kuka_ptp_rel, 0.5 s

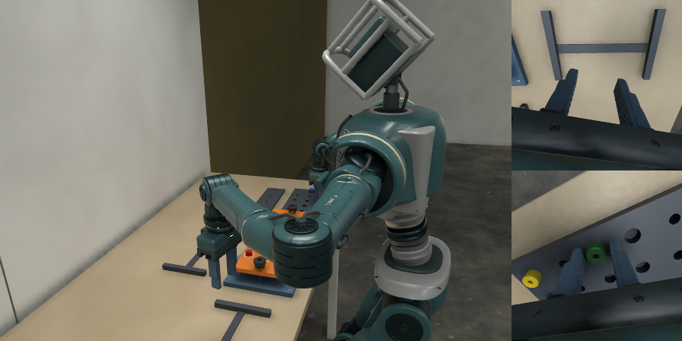R joints 72 86 -99 113 -102 65 -146, 335 -414 32, 0 1 -100, 7 100 1, 33. L joints 113 93 -114 131 -92 89 -148, 304 366 167, 0 0 -100, 12 99 0, 47. Torso joints 430. Base. Camera -129 1049 699, 42 -84 -34, -90 -44 -4

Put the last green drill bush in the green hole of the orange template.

R: PTP_REL {A1 0.07, A2 0.05, A3 0.08, A4 0.07, A5 0.04, A6 0.15, A7 -0.01}
R: GRIP(8.8)
